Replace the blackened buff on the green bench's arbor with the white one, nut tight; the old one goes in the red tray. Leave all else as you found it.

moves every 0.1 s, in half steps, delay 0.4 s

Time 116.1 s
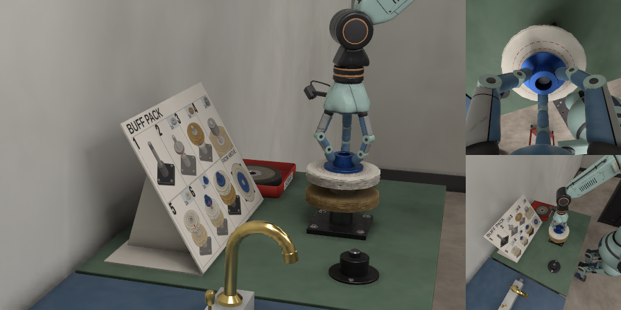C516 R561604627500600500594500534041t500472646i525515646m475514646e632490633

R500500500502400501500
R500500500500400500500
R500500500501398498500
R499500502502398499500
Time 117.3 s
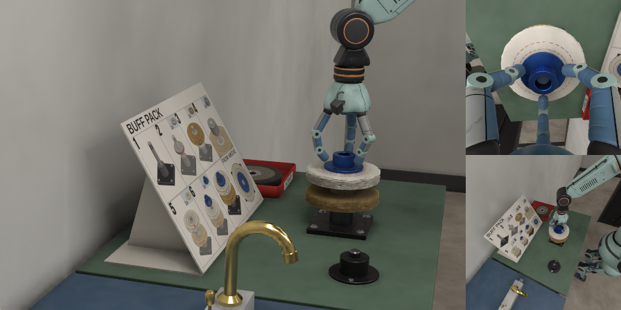C516 R561604627500600500429500571061t500461646i534520646m467519646e632490632

R500500500500398500500
R500500500502398501500
R500500500502398501500
R500500500501398498500
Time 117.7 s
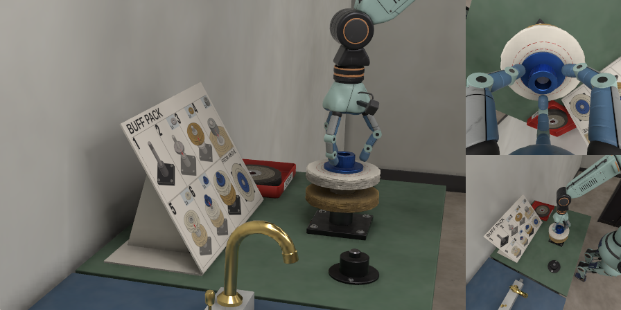C516 R561604627500600500400500501061t500462646i534520646m467519646e632490632

R500500500501398498500
R500500500502406501500
R500500500502440501500
R500500500500478500500
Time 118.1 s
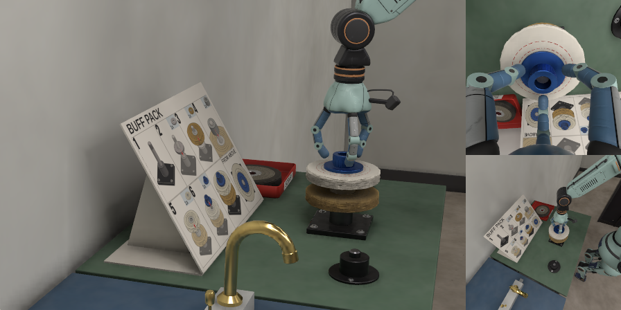C516 R561604627500600500427500431061t500461646i534520646m467519646e633490633

hold
hold
hold
hold
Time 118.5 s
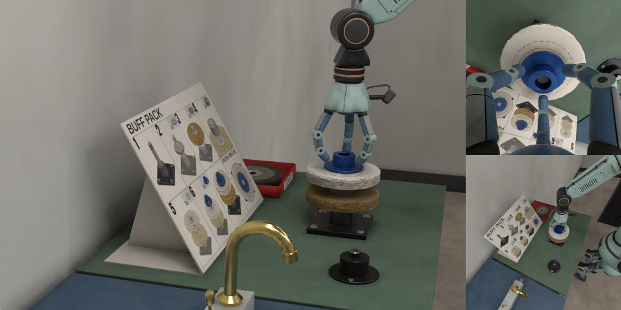C516 R561604627500600500475500403061t500462646i534520646m467519646e632490632

hold
R500502500
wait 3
R500500500500502500500t500511500i490494500m510495500
R500500500500504500500
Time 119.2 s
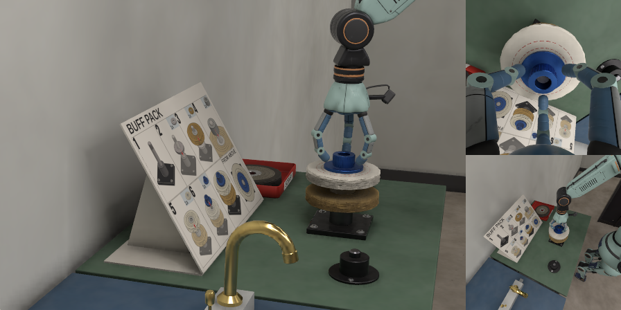C516 R561604627500600500475500403061t500462646i534520646m467519646e632490633

R500500500500510500500t500511500i490494500m510495500
R500500500500518500500t500502500i497498499m502498500
R500500500500534500500t500508497i490494495m510494496
R500500500500552500500t500517493i479488489m520488490
R500500500500572500500t500523489i472485484m526484484
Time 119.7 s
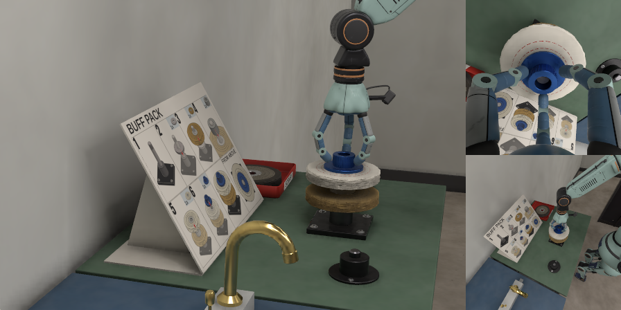C516 R561605627500600500473500404047t500469646i528516647m473516646e632490633

R500498500500590500500t500521490i473486485m525485485
R500498500498598501500
R500498500498598501500i474486486
R500498500500598500500
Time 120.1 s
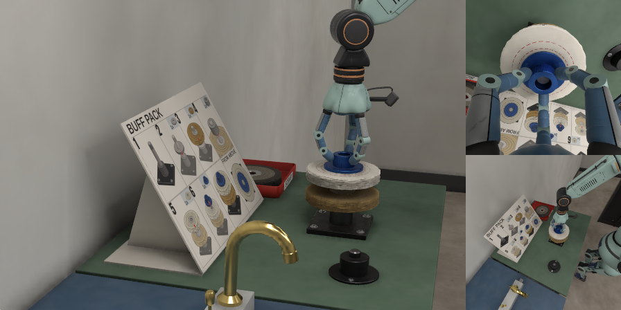C516 R561605627500600500450500413038t500473646i524513645m477514646e632490633

R500498500500598500500
R500498500499598502500
R500498500498598501500
R500498500498598499500
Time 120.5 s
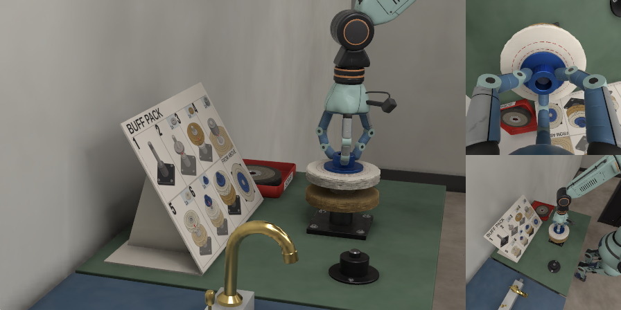C516 R561605627500600500406500467037t500474645i523513645m478514645e632490633

R500498500500596500500
R500498500500576500500
R500498500499558502500
R500498500499548502500
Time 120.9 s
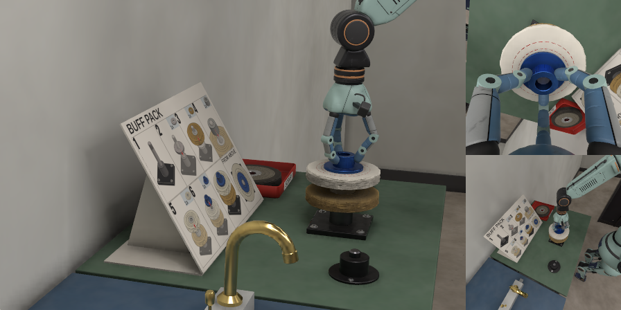C516 R561605627500600500408500539037t500474645i523513645m477514645e632490633

R500498500500546500500
R498498499500546500500
R498498499500546500500
R498498499499546502500m523483486
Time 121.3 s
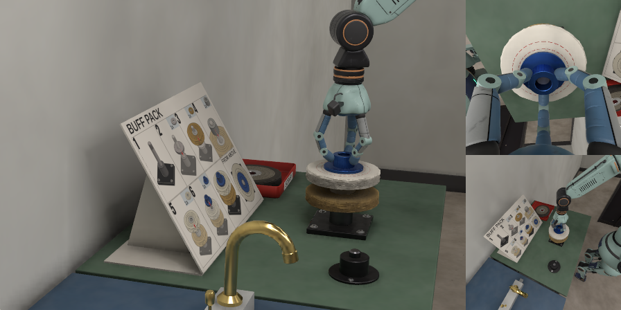C516 R561605627500600500445500584037t500474645i523513645m478514645e632490633

R498498499499546502500
R498498499500546500500i472488485
R498498499500546500500
R498498499500534500500i470492485m521479486
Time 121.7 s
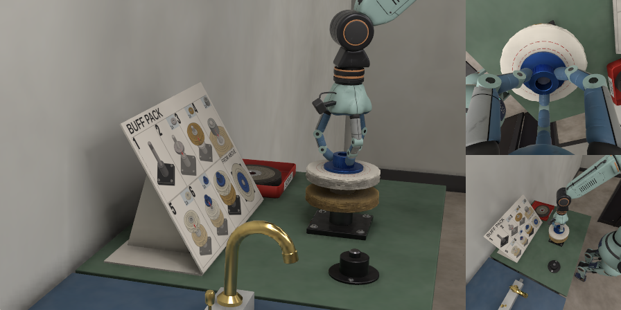C516 R561605627500600500477500597037t500474645i524512645m478515645e632490632

R500498500499522502500i470494485m519476485
R500498500499518502500i469495485m518474485
R500498500500518500500
R500500500500498500500i468497485m517472485
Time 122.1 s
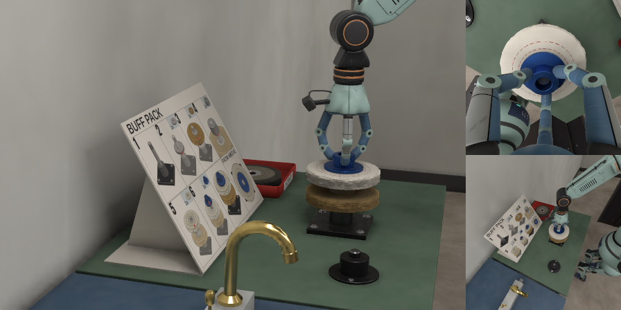C516 R561605627500600500511499599037t500474645i525509645m481518645e632490632

hold
Ri468497485m517471485
hold
hold
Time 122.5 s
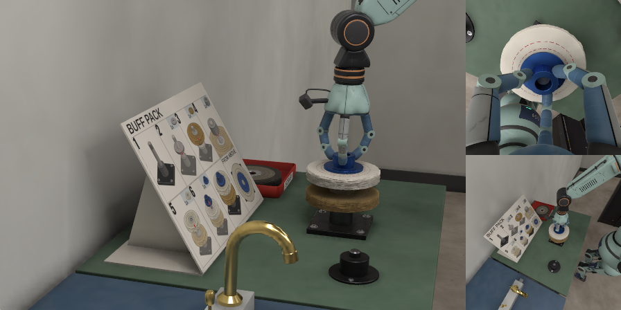C516 R561605627500600500524500597037t500474645i525508645m481519645e632490632

R501498498500502500500t500515494i477493490m516479489
R501496498500500500500t500505498i492499497m505493497
R501480498t500499500i501500500m499501500
R501458498t500497500i503502500m497501500
R502436501t500495500i504501500m497502500
R502430501501502504500t500483501i515509501m485507501
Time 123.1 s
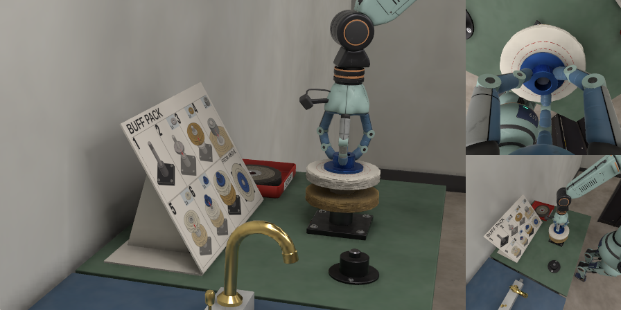C516 R561605628500600500519500598037t500474645i523511645m480517645e632490633

R502444501499500516500t500478501i520513501m478509501
R504458499499500531500t500481501i517512501m481507501
R506464500499500537500m488504500
R506462500499500537500
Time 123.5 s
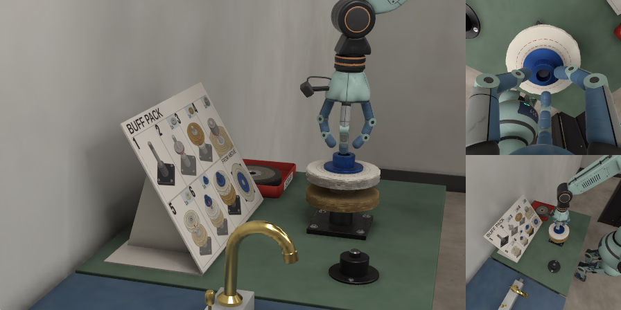C516 R561597627499600500519500598042t500470645i526512646m477519645e637488633

R504460501499500537500
R504458499501500540500t500499500i501501500
R504460499501500540500m499500500
R504462499499500537500
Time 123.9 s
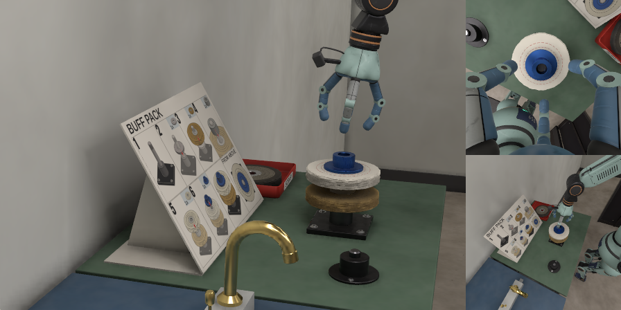C516 R561586627480598500519504598086t500449647i544525647m457527647e652483633

R502464501498500535500
R502466501499500531500
R502474501501500525500
R502480499500500521500
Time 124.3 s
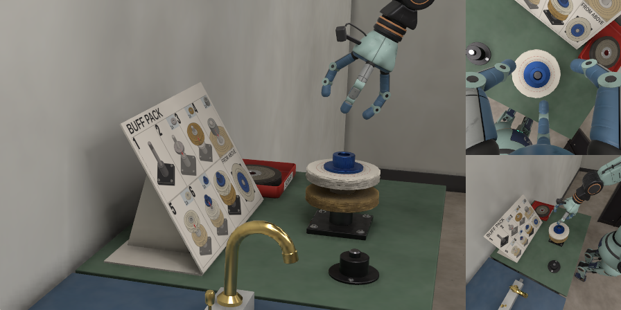C516 R561577627452588500517509598089t500447647i546526647m455527646e669481634

hold
R500496500
hold
hold
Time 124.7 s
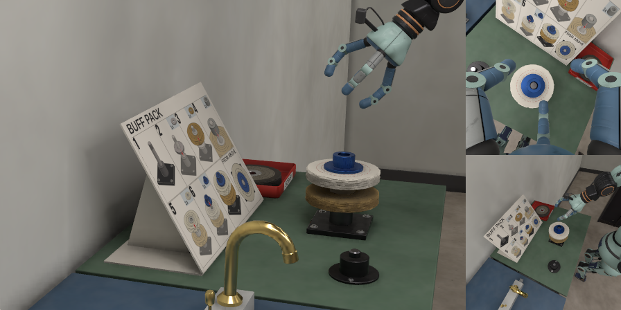C516 R561569628433574500514513598089t500447647i546526647m455527646e681482635

hold
hold
hold
hold
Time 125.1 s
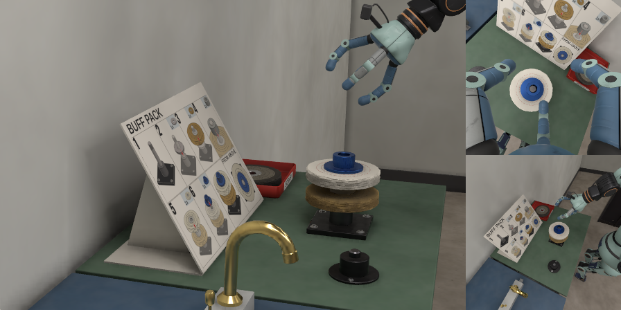C516 R561567627430571500514514598090t500447647i546526647m455527646e683482635

hold
hold
hold
hold
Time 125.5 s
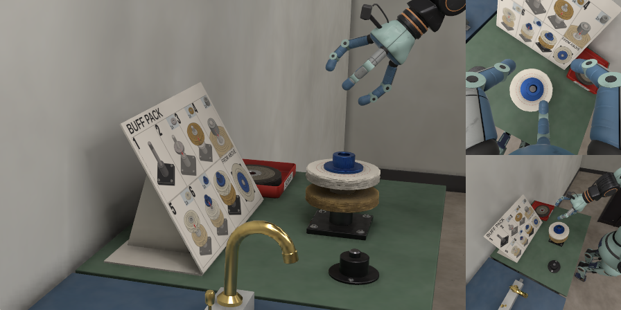C516 R561567627430571500514514598090t500447647i546526647m455527646e683482635

hold
hold
hold
hold
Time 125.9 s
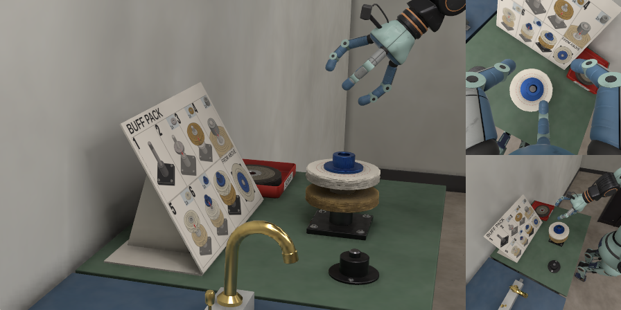C516 R561567627430571500514514598090t500447647i546526647m455527646e683482635

done
